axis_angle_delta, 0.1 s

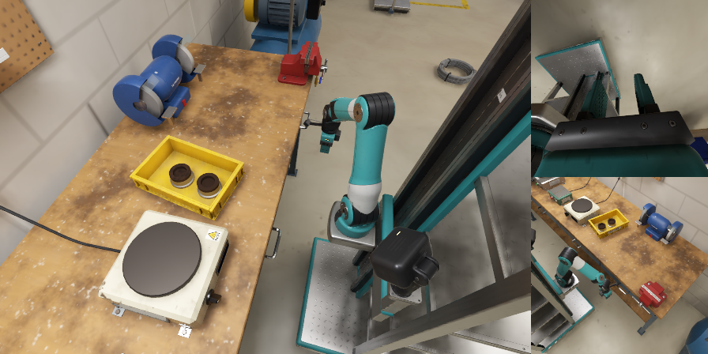R 380 -428 727, -1 0 -100, -5 -100 0, 44. Camera 416 463 1644, 16 -58 -80, -97 -25 -1

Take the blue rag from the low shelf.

position: 0.0 0.0 -2.2
